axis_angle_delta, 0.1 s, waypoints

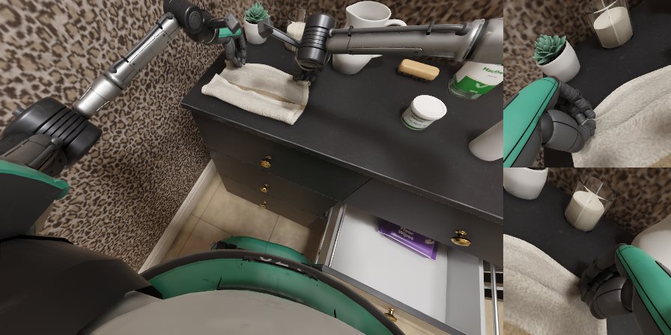R 619 19 867, 13 14 -98, 97 -21 10, 0, tips 16 49 119, 21 56 124, 4 57 124, -12 56 121, -27 58 109. L 653 198 866, 7 -18 -98, -97 21 -11, 0, tips 16 -45 120, 20 -60 125, 4 -58 124, -13 -57 121, -28 -59 109. Base. Head 14 55. Camera 131 17 1250, 43 14 -89, 24 -97 -4

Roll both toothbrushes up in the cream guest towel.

right position: -0.2 0.0 -0.1; rotation: 0.41 0.90 -0.15 0.4; thumb: 0.2 0.7 -0.3; index: -0.1 -0.9 -0.4; middle: 0.0 -0.3 -0.1; ring: 0.0 -0.1 0.0; little: 0.0 -0.2 0.0
left position: -0.1 0.1 -0.3; rotation: -0.01 0.96 0.27 0.5; thumb: 0.2 -1.6 -0.8; index: 0.0 1.3 -0.5; middle: 0.0 0.6 -0.2; ring: 0.0 0.1 0.0; little: 0.0 0.1 0.0
base: 0.0 0.0 0.0
head: -0.1 -0.1
